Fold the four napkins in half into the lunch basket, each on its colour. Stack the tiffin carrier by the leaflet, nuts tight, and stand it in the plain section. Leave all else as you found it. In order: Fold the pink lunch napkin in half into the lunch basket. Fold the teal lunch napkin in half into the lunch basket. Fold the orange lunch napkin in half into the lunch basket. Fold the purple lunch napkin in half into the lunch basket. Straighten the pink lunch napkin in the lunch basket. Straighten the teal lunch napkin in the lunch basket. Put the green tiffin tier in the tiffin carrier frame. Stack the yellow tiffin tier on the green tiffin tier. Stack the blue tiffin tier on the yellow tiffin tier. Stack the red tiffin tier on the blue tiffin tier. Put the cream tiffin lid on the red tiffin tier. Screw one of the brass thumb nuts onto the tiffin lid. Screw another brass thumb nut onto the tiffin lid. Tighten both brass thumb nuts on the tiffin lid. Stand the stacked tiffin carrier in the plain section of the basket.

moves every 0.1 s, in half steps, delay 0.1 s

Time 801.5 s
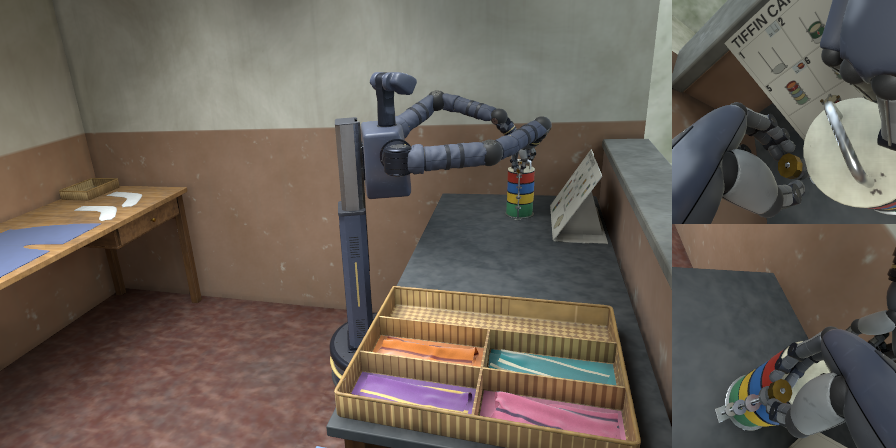C520 R679656797499600500468500595017t515530624i525561625m506564625r490543556l478542551e628619729 L693656830500600500403500525029t515475624i524431625m506432625r490460566l479461560e609591887

Rt503517494i498491497m500492496 Lt500496500i500504500m500504500
Rt503518494 Lt499496500i500504500m500504500
Lt499500500i500504500m500504500
Lt500499500i499500500m500499500
Lt501488497i499504499m500504499r500500499l500500499
L500500500500514500500t502477492i499509497m499508496r500500497l501500497
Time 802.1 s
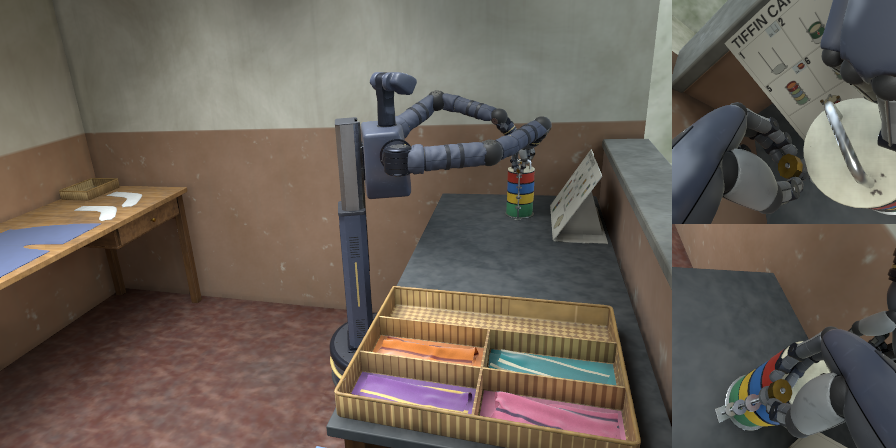C520 R679656797499600500468500595017t515531624i525561625m506564624r490543556l478542551e628619729 L693656829500600500403500525021t515472625i524436626m506437625r490460566l479461560e609591887

L500500500500538500500t503471488i498513495m499513494
Rt503515496i498492498m500493498 L500500500500554500500t503473489i498513495r500500497
Rt502512496i498494498m500495498 L498500499500560500500i498515495m500512495r500500497l501500497
Rt503514496i498493498m500494498 L498498496500560500500t501482494i499512496m500507497
Rt503517495i498492497m499493497 L498498496500560500500t500482494i499513496r500500497
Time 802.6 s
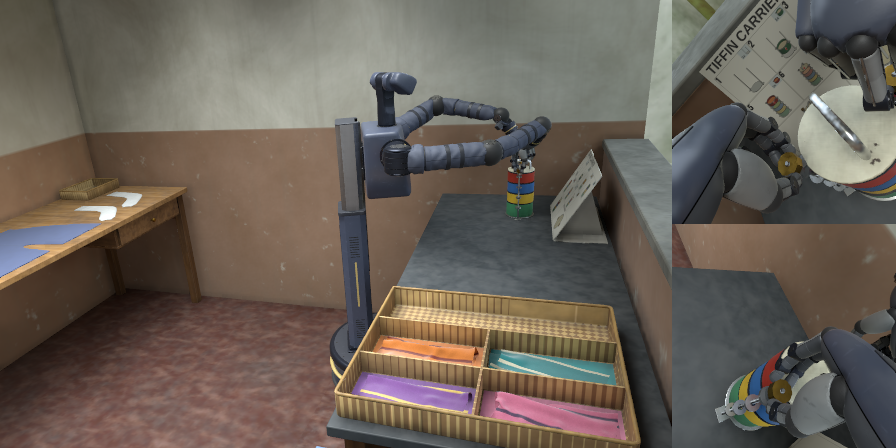C520 R679656797499600500468500595017t515530624i525561625m506563624r490543556l478542551e628619729 L693656830500600500418500557016t517468624i523435625m506439624r490460562l479461556e609598891

Rt503519494i498491497m499492497 L498500496500562500500t500479493i498514496m500509497r500499497l500500498e521534486
L497500498500562500500t500476491i498515495m500510496l500500498
L495500496500562500500t500474490i498516495r500499498
L495500496502562501500r500499498l500499498
L495500496500562503500
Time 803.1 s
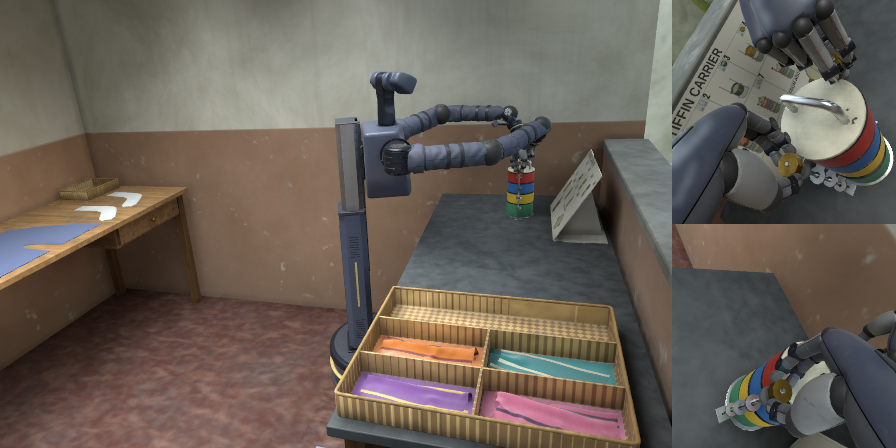C520 R678656797499600500468500595017t515530624i524561625m505563624r490543556l478542551e628619729 L693656830501600500460500592016t517468624i523436625m506439624r490460558l479461553e615608887

L494500498500562503500
L494500498502562501500r499499499l500499499
L494500498502562501500
L494500498502550501500
hold
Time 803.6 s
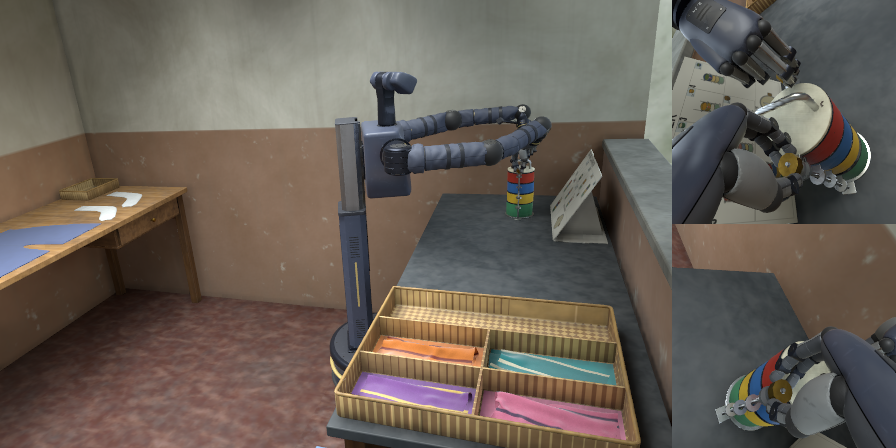C520 R678656797499600500468500595017t515530624i525561625m505563624r490543556l478542551e628619729 L693656829501600500515500599016t517468624i524436625m506440624r490458556l478459551e624612869

hold
hold
Rt504527490i497486495m501489495 L496500499502502501500
Rt504530487i497485494m500487494 L496500499t498474489r500499500l500499500
Rt504532487i496483494m500485494
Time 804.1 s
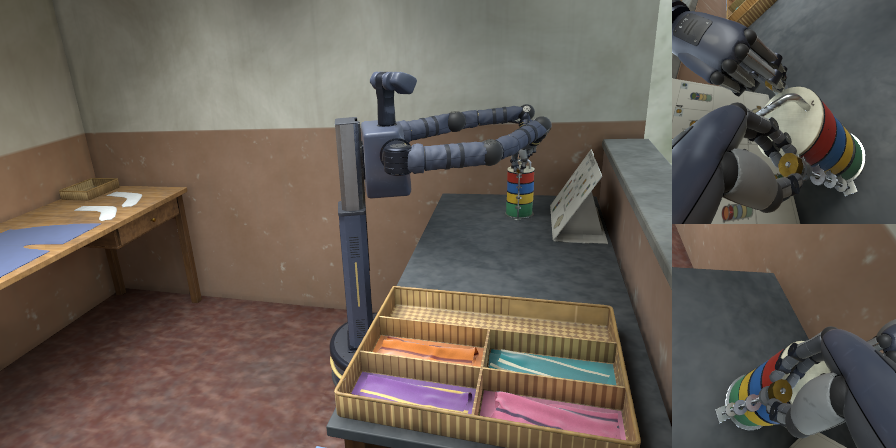C520 R679656797499600500468500595016t515531624i525561625m505563624r490543556l478542551e628619729 L693656829501600499525501597015t517469624i524436625m506440624r490458556l478459551e626613864

R500500500500504500500
R500498500500516500500t505531487
R500500500498528499500
R500500500498534499500
R501500498500536500500
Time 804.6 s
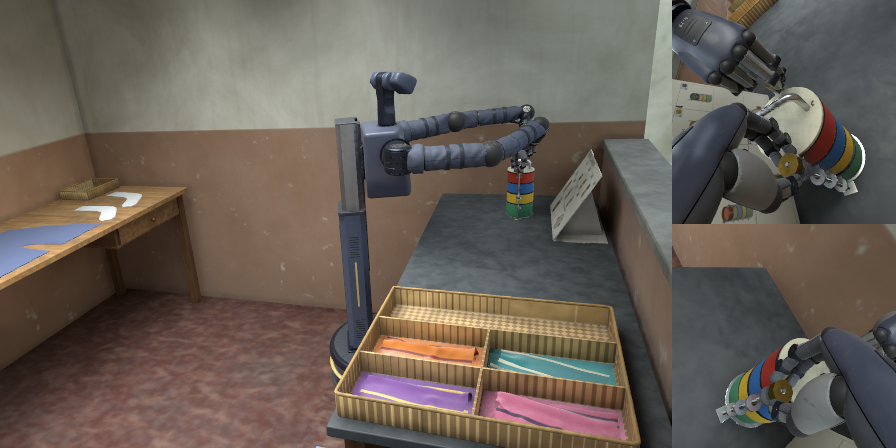C520 R678656797499600499478500598016t513531624i524560626m505563625r490543556l478542551e628619725 L693656829501600499525501597015t516469624i524436625m506441624r490457556l478458551e626613864

R503500500501538498500e497494458
R504500498501538498500m500484493
R507500498500538500500
R507500498500534500500i498488495m500483492
R507500498500522497500
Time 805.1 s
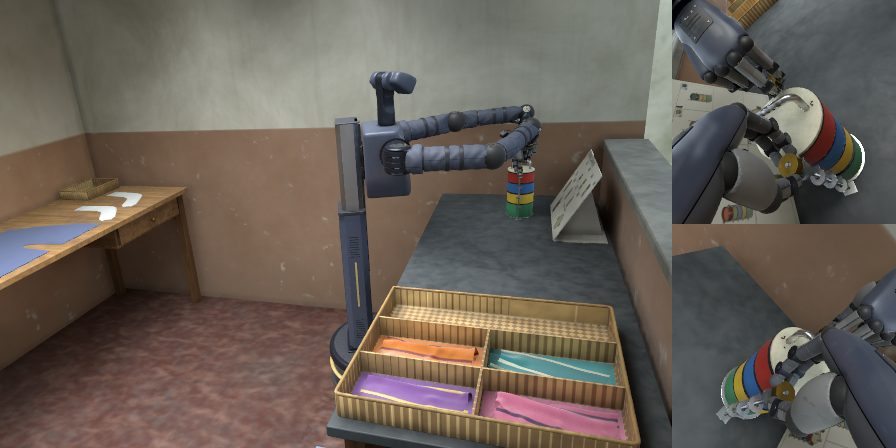C520 R678656797498600500510500599013t516533624i523556625m505564625r490543556l478542551e627618715 L693656829501600499525501597015t516469624i524436625m506440624r490457556l478458551e626613864

R507500498500510497500
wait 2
Ri497490496 Lt499486496i499508498m500504499
Lt500501500i500501500m500501500
Lt500501500i500499500m500499500
Lt500502500i500497500m500497500
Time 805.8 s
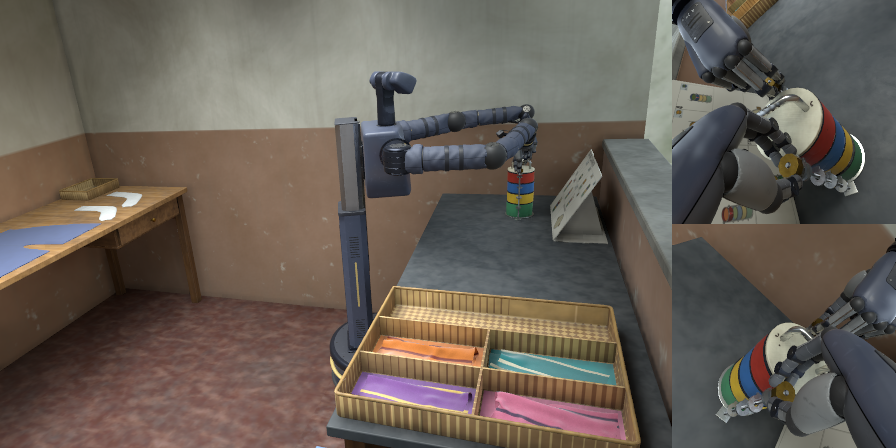C520 R678656797499600500519500598013t515533624i524556625m505564625r490543556l478542551e627618713 L693656829501600499525501597018t516471624i524436626m506440625r490457556l478458551e626613864

Lt500502500i500496500m500496500
Lt500507500i500492500m500490500r500501502l500501501
Lt499511500i500492500m500486500r500501504l500500503
R504500498500502500500 Lt499508500m500489501l500501503
Li500497500m501495501r500501507l501502506
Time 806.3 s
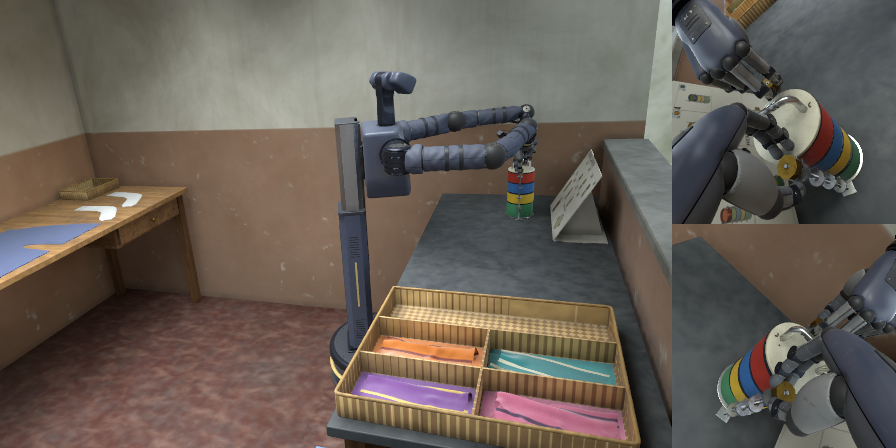C520 R678656797499600500519500598012t514533624i524556625m505564625r490543556l478542551e627618713 L692656829500600500526500597038t515480624i524427626m506427625r490458559l478459553e626612864

Lr500501505
Lr500501505l500500503
Lr500500502l500500502
hold
Ri498491496m500481491
L500500500500494500500
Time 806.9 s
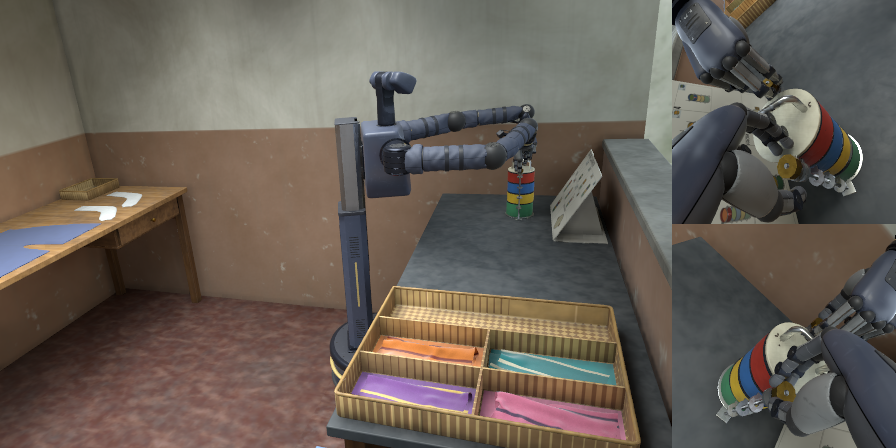C520 R678656797499600500520500598012t514533624i524556625m505564625r490543556l478542551e627618713 L692656829500600500525500597042t515482624i524425626m507425626r490459566l478461559e626612864

L500500500500482500500e489492534
L499500502500472500500
L497500500500470500500
L500500500500470500500
L500502500500470500500
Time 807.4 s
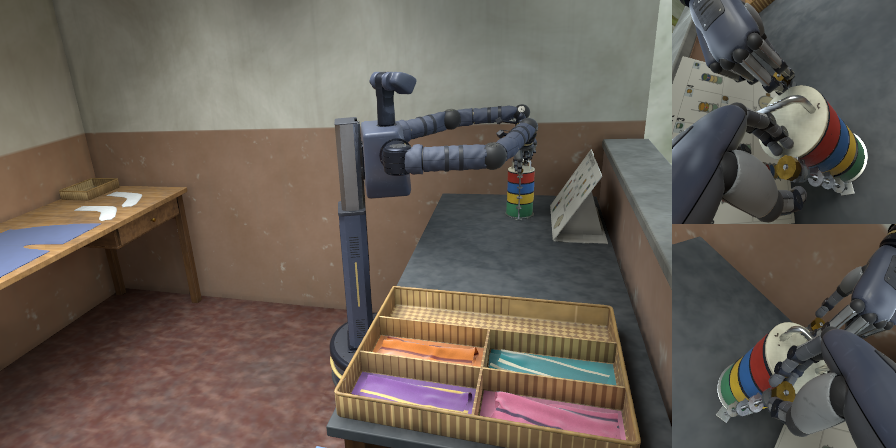C520 R678656797499600500520500598013t515533624i524556624m507564625r490543556l478542551e627618713 L692656829500600501506499600042t515482624i524425626m507425626r490459566l478461559e623611873

L500502500500470500500
L500500500500470500500
L500500500498470499500
L500500500500472497500e480486530
L500500500501478498500
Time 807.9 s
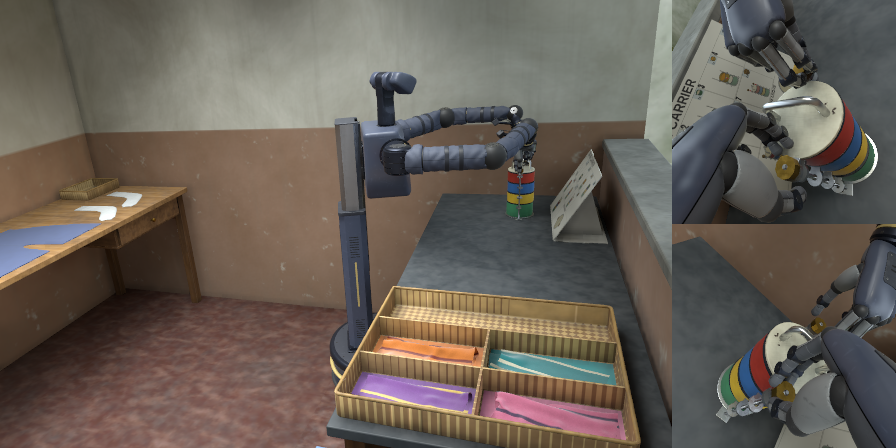C520 R678656797499600500520500598013t515533624i524556624m507564625r490543556l478542551e627618713 L692656829500600500478500597042t515482624i524425626m507425626r490459566l478461559e618610882

L500500500500488500500
L501500498
hold
R504500498
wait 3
L502502501
Ri498492497m499480490
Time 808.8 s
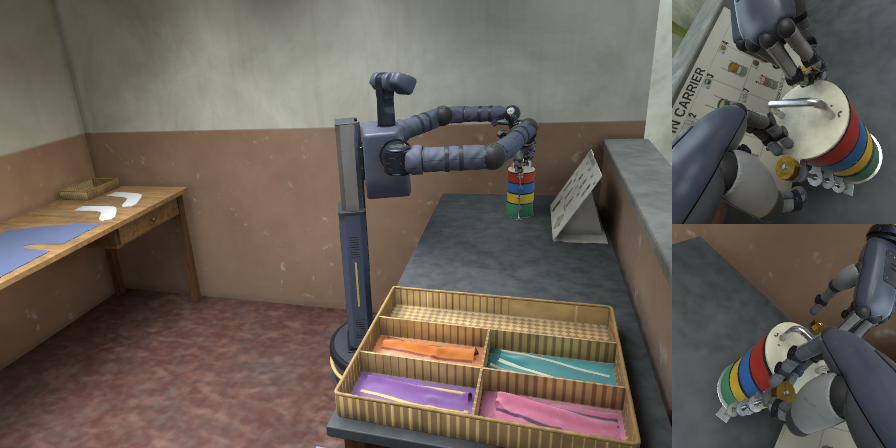C520 R678656797499600500520500598013t515533624i524556624m507564625r490543556l478542551e627618713 L692656829500600501470499595042t515482624i524425626m507425626r490459566l478461559e616609885

hold
L501500498
Lt500496500i500505500m500505500
Lt500495500m500506500
Lt500495500i500506500m500506500
Lt500496500i500506500m500506500
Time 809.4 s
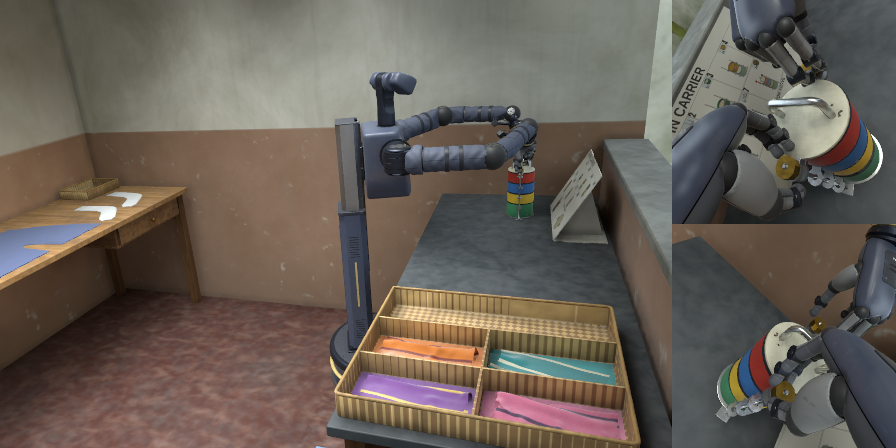C520 R678656797499600500520500598013t515532624i524556625m508565625r490543556l478542551e627618713 L692656829500600501470499595034t515478624i524429626m507429626r490459566l478461559e616609885

Lt500496500i500506500m500506500
Lt500496500i500506500m500506500
Rt506530487i498493497m497479489 Lt500496500i500506500m500506500
Lt500495500i500506500m500501500
Lt500495500i500506500
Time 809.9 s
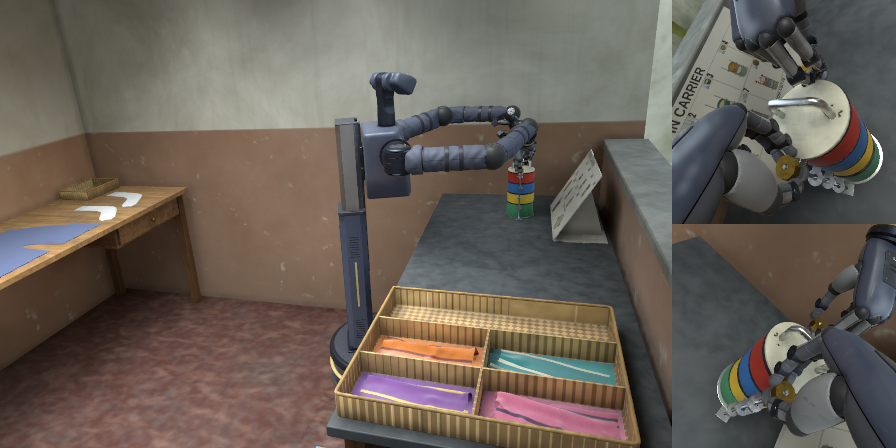C520 R678656797499600500520500598013t515533624i524556625m508564625r490543556l478542551e627618713 L692656829500600501470500595021t515473624i524438626m507436626r490459566l478461559e616609885

Lt500495499i499504499m499505498
Rt502530486i497487494m498483493 Lt501484495i498509497m499511496r500500498l501500498
Rt497523489 Lt501483494i498509496m499512495r500500497
Ri498490496 Lt502481493i498510496m500512495l501499497
Rt497524488i498492497m498483493 Lt502480493i498510496m500513495r500500497
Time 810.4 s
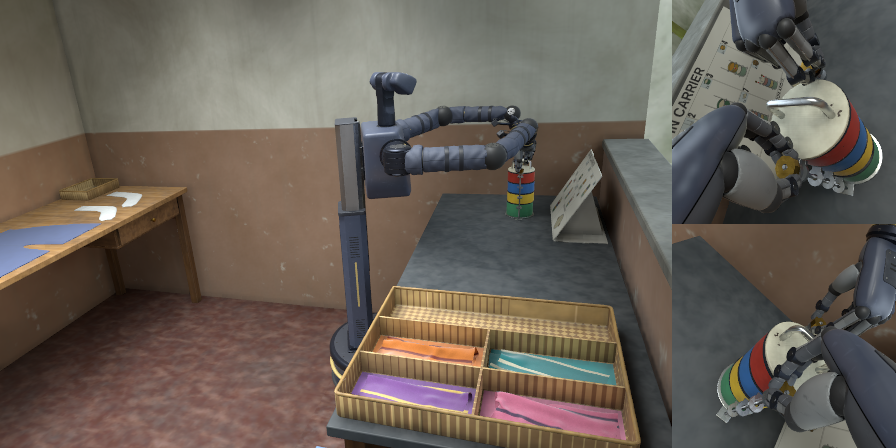C520 R678656797499600500520500598001t520540622i523550622m508561624r490543555l479542551e627618713 L692656829500600501470499596013t515468624i523442625m506438625r490459563l479460557e616609885

Rt497525488 L502500501500502500500i498510496r500500497l500500498
L500500500500514500500t502477491i498512495m499514494l500500498
L499500502500528500500t502474490i498513495m498516493r500500497l500500498
Rt496526487m497482492 L499500502500534500500t502472488i498514494m498516492l500499498
L500500500502536501500r500499497l500499498
L499500502502536501500t499473488m500515493l500499498
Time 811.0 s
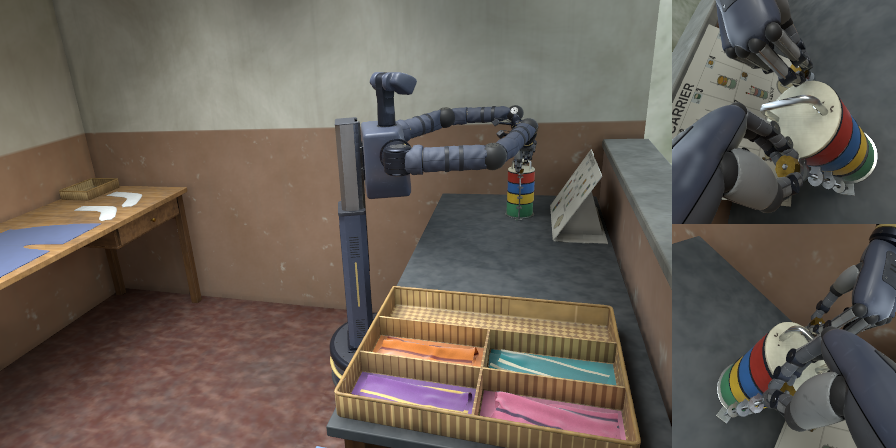C520 R678656797499600500520500598000t520540623i523549623m508561624r490543555l479542551e627618713 L692656829501600500487500599012t518468624i524442625m505440625r490459559l479460554e618611881

Rt495525488i498492497 L499500502500536500500t498474489i496514494m501515493r500499498
L500500500500536500500
L502500501502532501500t496476490m500516493r500499499l500499499
L502500501502520501500
Rt496526487i498492496m497481492
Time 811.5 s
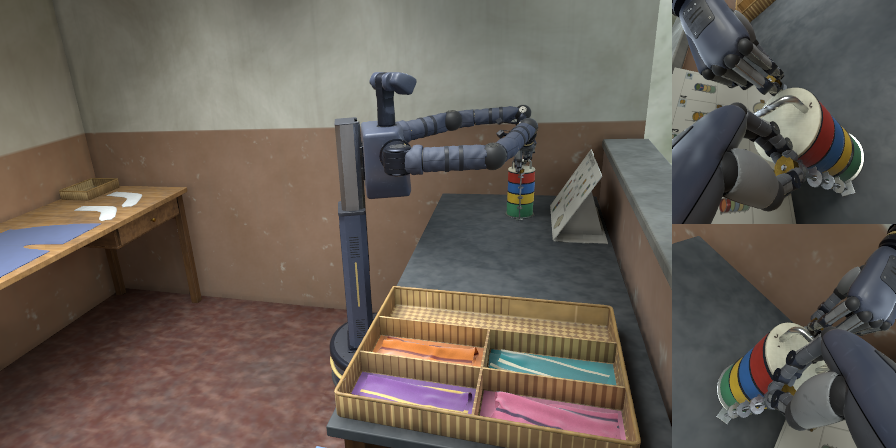C520 R678656797499600500520500598000t519540623i523546622m508560625r490543555l479542551e627618713 L691656829500600500519500598008t521464623i523443624m506440625r490458557l479459552e624612870

Lt493476490m501516492r500499499
hold
Rt497521491i497495497m500485493 Lt496482493i499510496m501512494
Rt499507498i499499500m501495498 Lt497493498i500504499m500505498
Rt501499500i500501500m501501500 Lt500500499i500499500m499499500r500501501
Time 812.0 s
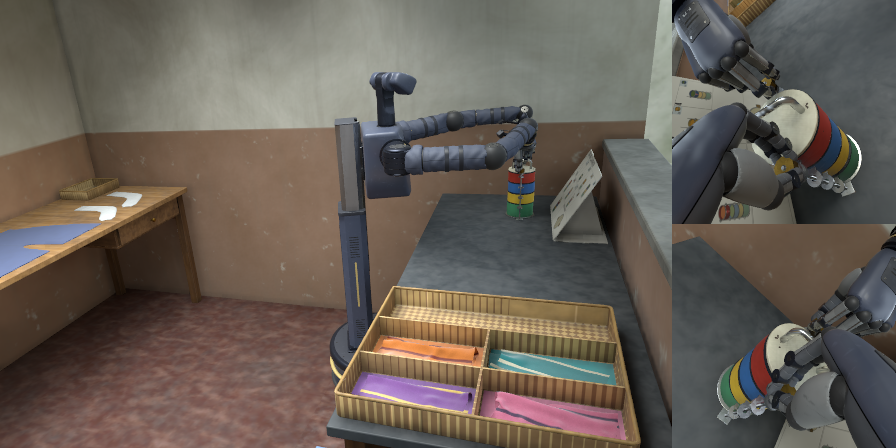C520 R678656797499600500520500598000t517540623i523545622m506560625r490543555l479542551e627618713 L691656829500600500522500598007t521465623i522444624m505441625r490457555l479458551e625613868

Rt500498500i501502500m499502500 Lt499502500i499498500m499498500
Rt500497500i501503500m500504500 Lt499503500i499497500m499497500
Rt499496500i501504500m500504500 Lt499504500i499497500m499496500
Rt497486500i501521502m500512500r500498504l500498504 Lt496514501i500487500m500487500r500502503l500502504
Rt496479500i501527502m500515500r500497506l501497505 Lt495516501i501483500m502485500r500501505
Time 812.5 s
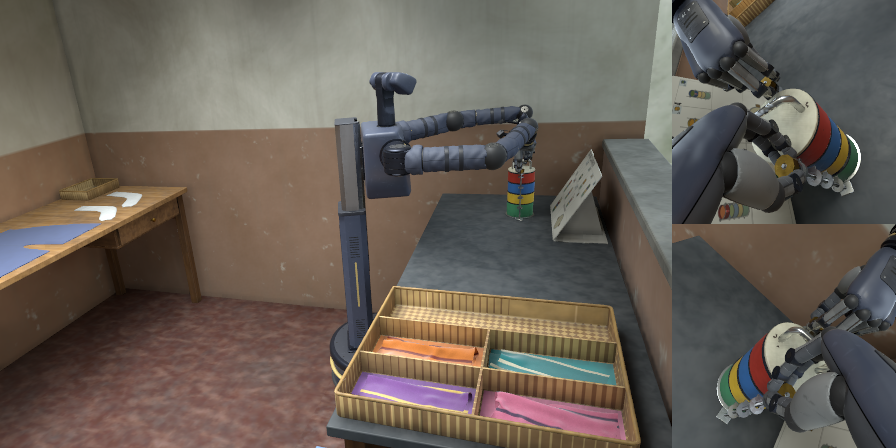C520 R678656797499600500520500598006t519536624i524549622m506564626r490543555l479542551e627618713 L691656829500600501522499598015t521468623i522439625m503437626r490458556l479458551e625612868

Rt497484501i499527501m500510500r500497507l501497506 Lt495512501i501485500m501489500r500501505l500501504
Ri498513501r500499506l500499505 Li501494500m502496500r500501506l500501505
Ri499503501r500500504
Rr500500503l500501502 Li500502500m502499500r500500503
hold
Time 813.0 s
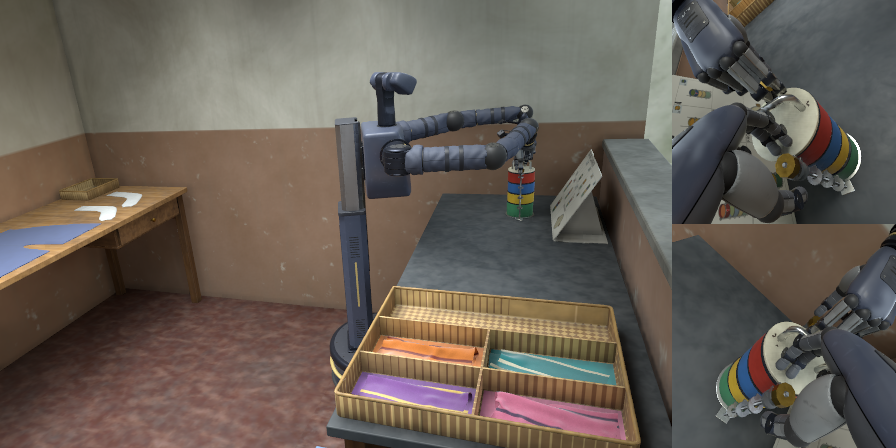C520 R679656797499600500520500598046t515517625i524578625m506577626r490540564l479539558e627618713 L692656829500600501522499598045t516483624i524422625m505424626r490460564l479460558e625612868

Ri500499500l500500501 Li500501500r500500501l500500501
Lr500500501
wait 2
R503500500500496500500 L500500500500488500500
R506502499500494500500 L500498500500476500500e485490536
R506502499500492500500 L502498501500472500500
